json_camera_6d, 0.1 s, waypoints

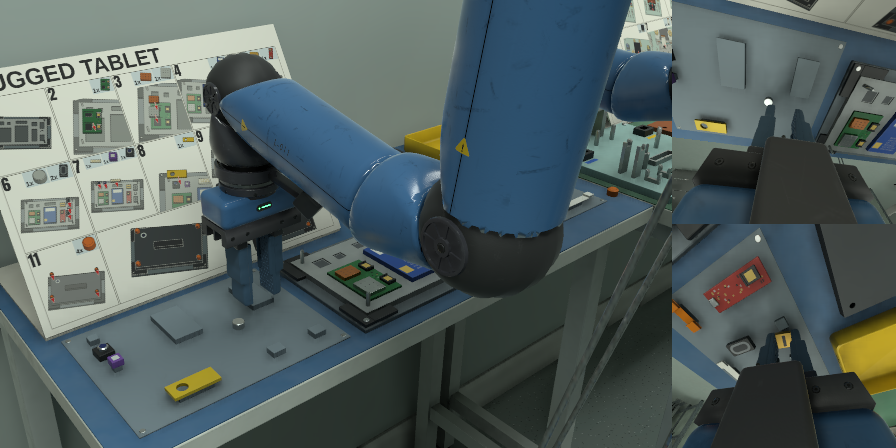R 242 -57 1156, 0 89 45, -37 -42 83, 21. L -89 69 834, 1 89 46, 77 -30 56, 26. Base. Camera 487, 0 -89 -45
{"right": {"position": [0.242, -0.057, 1.156], "rotation": [-0.929, 0.165, -0.331, -0.370, -0.420, 0.829], "gripper": 0.021}, "left": {"position": [-0.089, 0.069, 0.834], "rotation": [-0.633, -0.352, 0.689, 0.774, -0.295, 0.560], "gripper": 0.026}, "base": [0.000, 0.000, 0.000]}

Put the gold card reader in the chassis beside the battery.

{"right": {"position": [0.242, -0.057, 1.157], "rotation": [-0.934, 0.161, -0.319, -0.357, -0.426, 0.831], "gripper": 0.000}, "left": {"position": [-0.107, 0.081, 0.827], "rotation": [-0.633, -0.353, 0.689, 0.774, -0.287, 0.564], "gripper": 0.026}, "base": [0.000, 0.000, 0.000]}
